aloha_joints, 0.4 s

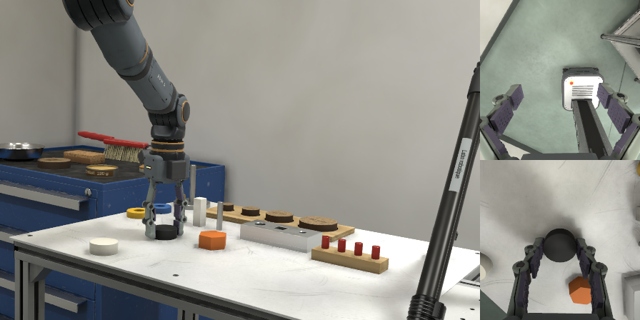R joints 46 24 11 19 -61 -52, 523 -467 21, 0 0 -100, 42 -91 0, 48. L joints 22 0 82 0 -104 0, 532 216 155, 0 0 -100, 0 -100 0, 106. Torso joints 879. Camera -722 -364 326, 97 -19 -13, -19 -98 5
[0.383, -0.001, 1.430, -0.002, -1.811, -0.001, 1.00, 0.797, 0.416, 0.197, 0.334, -1.062, -0.909, 0.46, 0.879]

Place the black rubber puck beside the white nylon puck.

[0.382, -0.001, 1.432, -0.002, -1.813, -0.001, 1.00, 0.564, 0.450, 0.610, 0.403, -1.245, -0.823, 0.30, 0.879]
